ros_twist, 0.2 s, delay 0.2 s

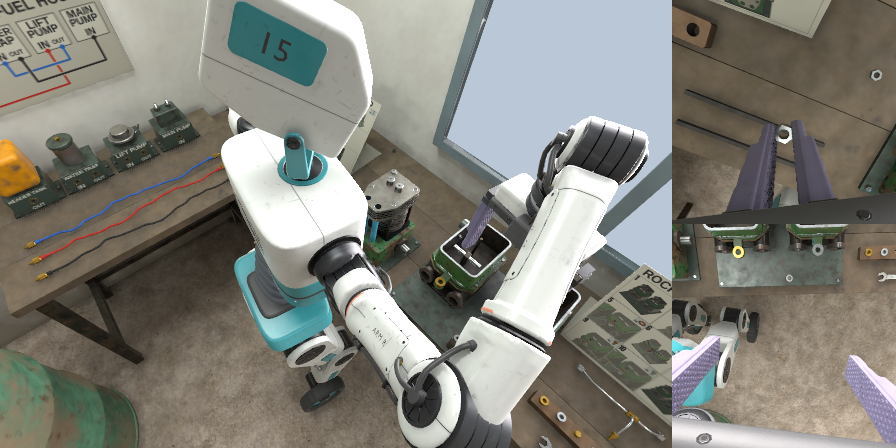R 247 -365 536, 0 0 -100, 0 -100 0, 128. L 314 353 180, 0 0 -100, 65 -76 0, 16. Base. Camera -118 -462 1036, 29 51 -81, 87 -49 1

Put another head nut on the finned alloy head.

right_twist: {linear: {x: 0.000, y: 0.000, z: 0.000}, angular: {x: 0.00, y: 0.00, z: 0.00}}
right_gripper: {position: 0.128}
left_twist: {linear: {x: 0.107, y: -0.160, z: 0.134}, angular: {x: 0.00, y: -0.01, z: 0.72}}
left_gripper: {position: 0.000}
cmd_vel: {linear: {x: 0.000, y: 0.000}, angular: {z: 0.00}}
